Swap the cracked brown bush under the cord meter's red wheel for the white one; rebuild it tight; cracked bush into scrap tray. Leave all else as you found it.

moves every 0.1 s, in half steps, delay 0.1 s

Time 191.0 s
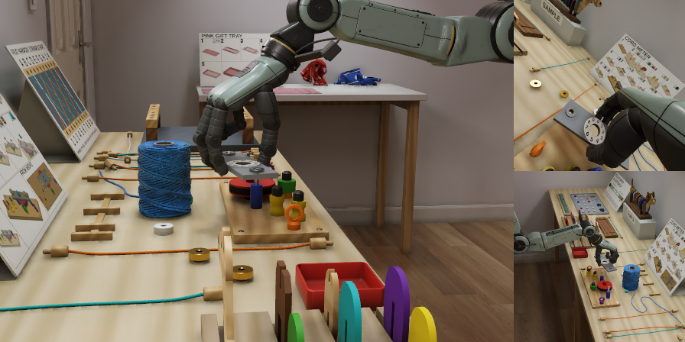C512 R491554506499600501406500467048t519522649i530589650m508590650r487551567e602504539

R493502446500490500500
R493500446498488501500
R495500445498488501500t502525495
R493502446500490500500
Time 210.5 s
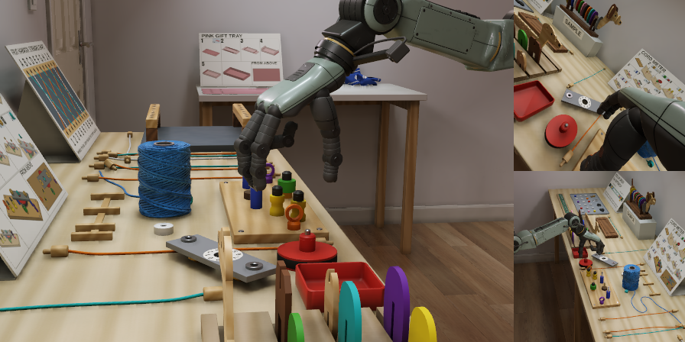C512 R510553483500600500407500464093t519500648i531612650m509612650r487548580e613506536

R493488521500494500500
R497494511
hold
hold
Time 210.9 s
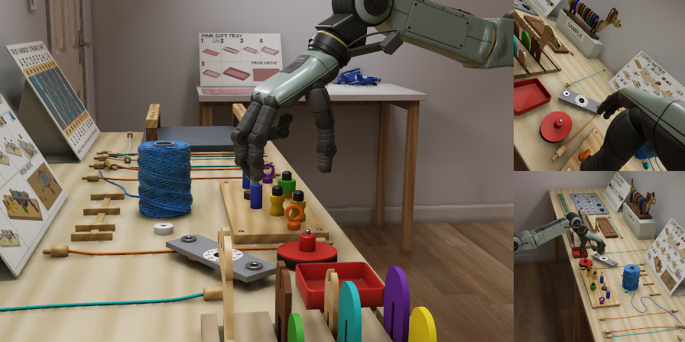C512 R508550487500600500408500461093t519500648i531612650m509612650r487548580e613506537

hold
Rt500499500i498502500m499493499
Rt501495500i495507500m498468489
Rt501490500i492511499m498451468
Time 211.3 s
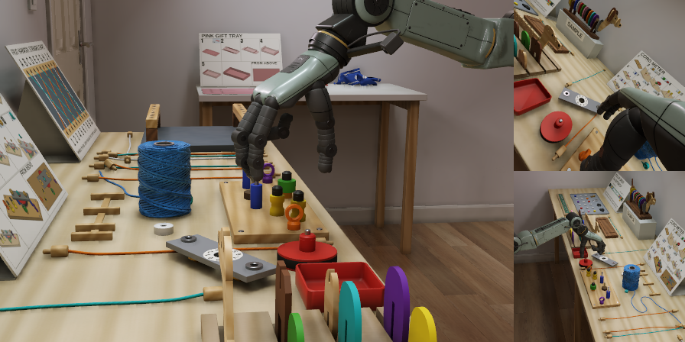C512 R509550487500600500408500461092t519499648i530613650m508608649r487548580e613506537

Rt501489499i492510498m500452452
Rt500492499i494506499m501472453
hold
hold
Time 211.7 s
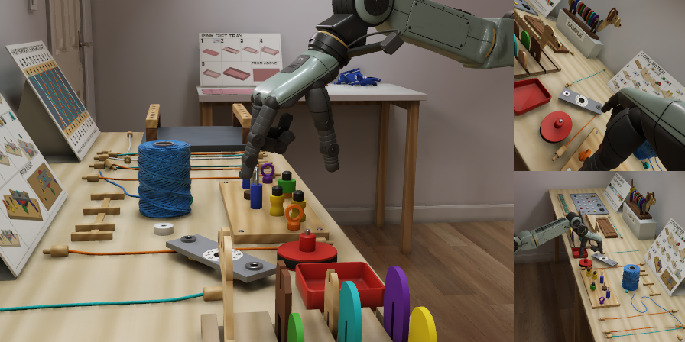C512 R509550487500600500408500461083t520487648i521625648m507553597r487548580e613506537

Rm500500496
R499500502t500502501i499493502
R496500509500496500500t500505501i499489501
R495502518500494500500t500508501i499487501
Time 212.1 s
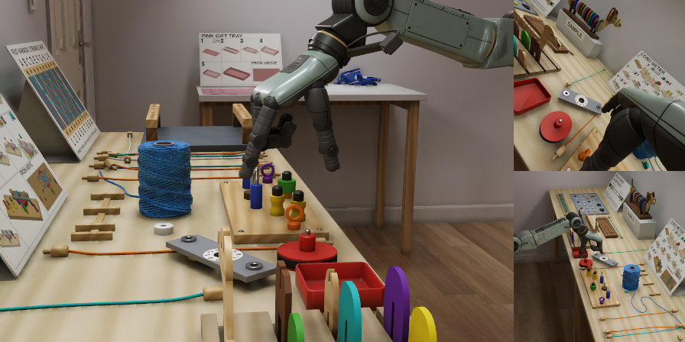C512 R508550487500600500408500461081t519487648i520622649m507553590r487548580e612506537

R493502529500494500500t500511501i500489500
R491500534500492500500t500510501i500490500
R488498541500488500500t500507499i500490498
R488498547500486500500t500505499i500489493
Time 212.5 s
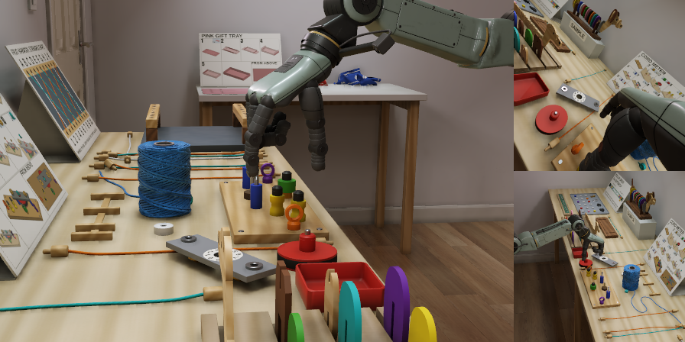C512 R507551494499600500411500455060t520500650i519606650m507553590r487548580e612506538

R484500554500486500500t500507499i501490487
R482502561500484500500t500509500i502490484
R482502563502484499500t500510495i502491488
R482502561502484499500t500511487i501497493
